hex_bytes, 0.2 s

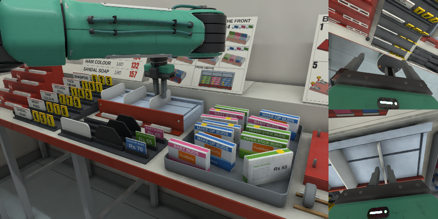R -30 308 916, -1 100 0, 85 0 -53, 22. L -584 124 996, 0 100 0, 95 0 -33, 110. Base. Camera 1226, -2 38 93, 100 5 0

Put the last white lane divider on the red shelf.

7D87E87237FF7FA839CD6800800800800800800000800800800
